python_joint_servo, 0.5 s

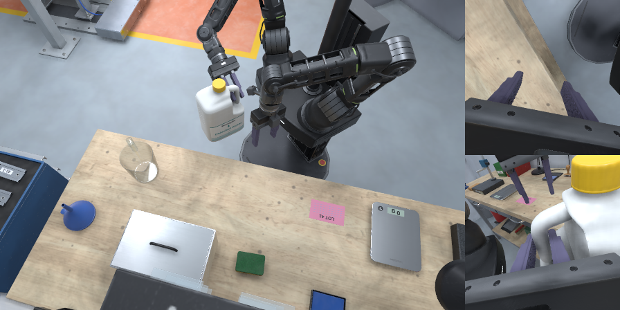R joints -56 -8 -57 133 46 60 63, 363 -23 1078, 2 90 -43, 100 -2 0, 24. L joints 8 -9 31 121 -24 73 -60, 372 177 1064, 10 13 -99, -99 -2 -10, 70. Torso joints 530. Camera 751 589 1983, -24 -40 -89, -86 51 0
right.servo_j([-0.972, -0.131, -0.990, 2.323, 0.802, 1.046, 1.100])
right.gripper.move(0.024)
left.servo_j([0.144, -0.166, 0.534, 2.114, -0.414, 1.280, -1.044])
left.gripper.move(0.070)
torso.move(0.530)

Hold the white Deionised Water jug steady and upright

right.servo_j([-0.775, 0.341, -1.072, 2.442, 1.134, 1.225, 0.444])
right.gripper.move(0.000)
left.servo_j([0.057, -0.014, 0.597, 2.035, -0.424, 1.307, -1.425])
